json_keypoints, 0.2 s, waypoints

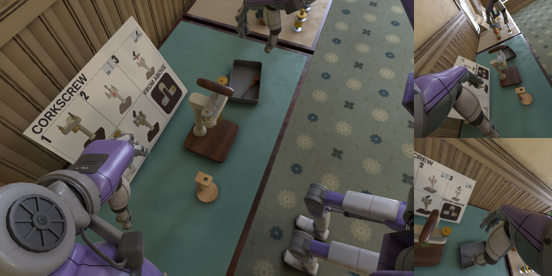R 506 -109 327, 1 0 -100, 94 -35 1, 56, tips 15 12 124, 24 82 125, 6 83 125, -10 40 66. L 545 290 328, 0 0 -100, -46 89 0, 96, tips 15 12 123, 24 -105 124, 6 -106 125, -10 -40 66. Camera 375 330 702, 25 -40 -88, -87 -48 -3
{"right": {"points": [504.5, -109.6, 447.3, 470.3, -96.1, 326.9, 541.5, -122.6, 327.7], "thumb": [14.5, 11.6, 124.2], "index": [24.0, 82.4, 125.3], "middle": [6.2, 82.6, 125.2], "ring": [-9.8, 39.9, 65.9]}, "left": {"points": [545.1, 290.3, 448.4, 518.5, 341.6, 328.3, 571.4, 238.4, 328.5], "thumb": [14.9, 12.1, 123.0], "index": [23.9, -105.4, 124.4], "middle": [6.4, -106.0, 125.4], "ring": [-10.1, -40.4, 66.1]}}

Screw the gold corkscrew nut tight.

{"right": {"points": [485.4, -141.8, 459.3, 446.3, -130.0, 339.4, 524.3, -152.9, 339.2], "thumb": [14.5, 9.6, 124.2], "index": [24.0, 84.4, 125.3], "middle": [6.2, 83.6, 125.2], "ring": [-9.8, 39.9, 66.0]}, "left": {"points": [544.9, 290.4, 448.5, 518.4, 341.8, 328.4, 571.3, 238.6, 328.5], "thumb": [14.7, 12.6, 123.4], "index": [23.8, -105.7, 124.7], "middle": [6.3, -106.0, 125.4], "ring": [-10.1, -40.4, 66.2]}}
